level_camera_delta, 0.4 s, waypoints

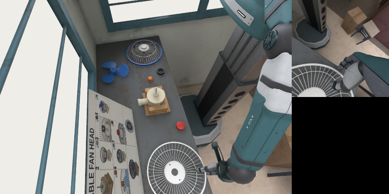R 225 736 55, -60 80 -1, 80 60 3, 40, tips 15 20 124, 21 75 125, 4 74 125. Camera 779, -3 86 51, 100 3 0

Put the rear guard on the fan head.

R500509500499500500501t500501500i500500500m500501501
